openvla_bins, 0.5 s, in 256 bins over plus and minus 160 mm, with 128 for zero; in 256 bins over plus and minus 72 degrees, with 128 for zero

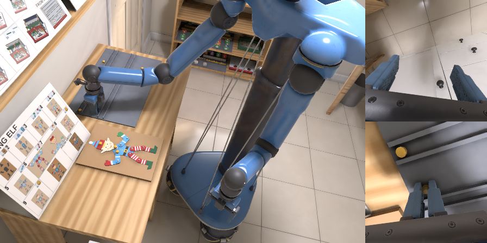R -414 -54 1469, -13 67 73, 30 -68 67, 13. L 142 345 1200, -15 68 72, 77 54 -35, 94. Base. Camera 1120, 13 -66 -74

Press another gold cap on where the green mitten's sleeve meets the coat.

132 115 113 128 128 128 0 128 128 128 128 128 128 255 128 128 128
